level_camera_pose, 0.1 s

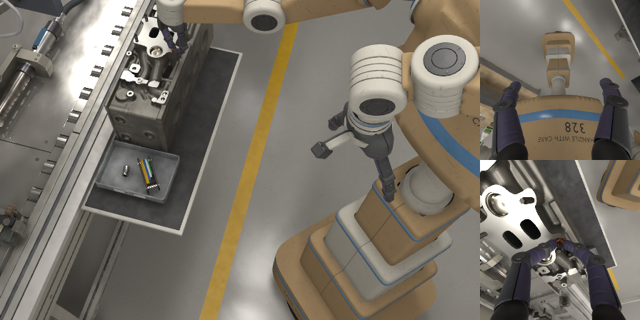R -151 1013 864, -5 100 1, 66 4 -75, 7, tips 0 -12 146, 0 11 146. L 209 700 373, 16 98 9, -50 0 87, 126, tips 0 75 146, 0 -74 147. Camera 2117, 2 88 47, 100 -2 0
R462753466495600501566504425007t500500500i500500500 L552675343516598509450500587126t500500500i500500500

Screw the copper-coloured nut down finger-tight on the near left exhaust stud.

R462753466495600501567505426000t500501500i500498499
